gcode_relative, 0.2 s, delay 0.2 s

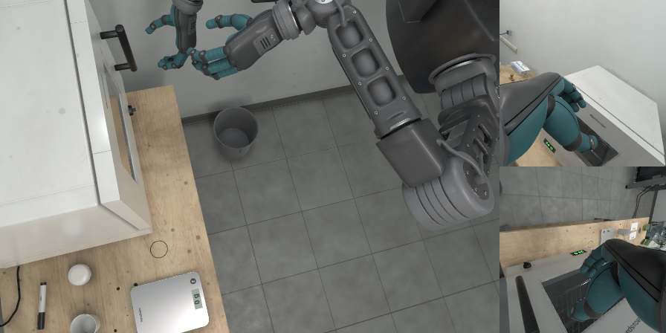R 671 -47 1385, 76 -12 -63, -36 73 -58, 60, tips 15 10 124, 21 84 126, 4 84 125, -12 85 122. L 582 95 1612, 69 -47 -55, -56 -83 1, 52, tips 15 -13 124, 21 -80 125, 4 -81 125, -12 -81 121. Base. Camera 632 495 2235, -14 -24 -96, -98 16 10

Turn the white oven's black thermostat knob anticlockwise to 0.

T1 G91 G1 X0.0 Y0.0 Z0.0 A0.0 B0.0 C0.0 S59.8
M100 (base) -1.7 0.0 0.1
